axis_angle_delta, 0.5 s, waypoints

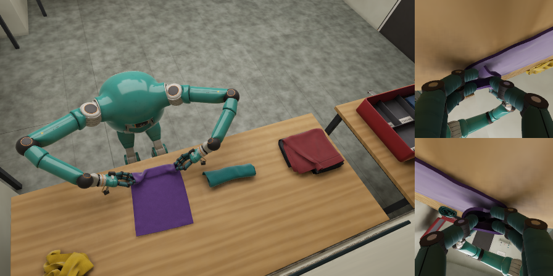R 476 -125 834, 1 83 -56, -88 -26 -40, 18, tips 0 -17 145, 12 17 146, -12 19 146. L 481 127 834, -1 -83 -56, 87 -29 40, 17, tips 0 17 145, 12 -16 146, -12 -18 147. Base. Camera 1116 -74 2130, -48 27 -83, 37 92 8

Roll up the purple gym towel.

right position: -0.1 -1.6 0.7; rotation: 0.05 -0.84 0.54 3.3; gripper: 1.5; thumb: 0.0 0.0 0.1; index: 0.0 -0.2 0.1; middle: 0.0 -0.3 0.1
left position: 0.0 1.6 0.7; rotation: -0.03 -0.85 -0.52 3.6; gripper: 1.5; thumb: 0.0 0.0 0.1; index: 0.0 0.1 0.1; middle: 0.0 0.2 0.0
